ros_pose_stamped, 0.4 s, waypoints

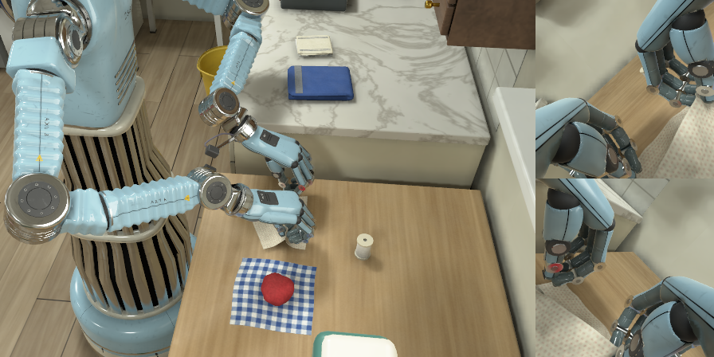R 489 -261 41, 0 0 -100, 94 34 0, 0, tips 16 78 127, 25 90 128, 6 90 128, -11 90 122, -28 93 106. L 480 -138 42, 0 0 -100, -98 18 0, 0, tips 16 -87 124, 25 -94 127, 7 -94 127, -11 -96 123, -28 -98 107. Camera 523 -1008 939, -7 70 -71, 100 10 0
right_pose: {position: {x: 0.4895, y: -0.2607, z: 0.0413}, orientation: {x: 0.576, y: 0.817, z: 0.003, w: 0.000}}
right_gripper: {position: 0.0000}
right_thumb: {thumb_x: 0.0156, thumb_y: 0.0778, thumb_z: 0.1265}
right_index: {index_x: 0.0247, index_y: 0.0898, index_z: 0.1278}
right_middle: {middle_x: 0.0063, middle_y: 0.0901, middle_z: 0.1277}
right_ring: {ring_x: -0.0111, ring_y: 0.0902, ring_z: 0.1225}
right_little: {little_x: -0.0278, little_y: 0.0933, little_z: 0.1065}
left_pose: {position: {x: 0.4803, y: -0.1381, z: 0.0417}, orientation: {x: -0.641, y: 0.767, z: 0.000, w: 0.001}}
left_gripper: {position: 0.0000}
left_thumb: {thumb_x: 0.0160, thumb_y: -0.0867, thumb_z: 0.1238}
left_index: {index_x: 0.0249, index_y: -0.0940, index_z: 0.1272}
left_middle: {middle_x: 0.0067, middle_y: -0.0945, middle_z: 0.1271}
left_ring: {ring_x: -0.0111, ring_y: -0.0961, ring_z: 0.1225}
left_little: {little_x: -0.0278, little_y: -0.0984, little_z: 0.1068}

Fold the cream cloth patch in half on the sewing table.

right_pose: {position: {x: 0.4894, y: -0.2607, z: 0.0411}, orientation: {x: 0.576, y: 0.817, z: 0.002, w: 0.000}}
right_thumb: {thumb_x: 0.0169, thumb_y: 0.0904, thumb_z: 0.1216}
right_index: {index_x: 0.0222, index_y: 0.0808, index_z: 0.1244}
right_middle: {middle_x: 0.0056, middle_y: 0.0852, middle_z: 0.1257}
right_ring: {ring_x: -0.0111, ring_y: 0.0908, ring_z: 0.1225}
right_little: {little_x: -0.0277, little_y: 0.0932, little_z: 0.1064}
left_pose: {position: {x: 0.4743, y: -0.1441, z: 0.0380}, orientation: {x: -0.631, y: 0.776, z: 0.001, w: 0.001}}
left_gripper: {position: 0.0371}
left_thumb: {thumb_x: 0.0159, thumb_y: -0.0618, thumb_z: 0.1273}
left_index: {index_x: 0.0259, index_y: -0.1152, index_z: 0.1282}
left_middle: {middle_x: 0.0058, middle_y: -0.1158, middle_z: 0.1278}
left_ring: {ring_x: -0.0111, ring_y: -0.1157, ring_z: 0.1224}
left_little: {little_x: -0.0271, little_y: -0.1189, little_z: 0.1062}
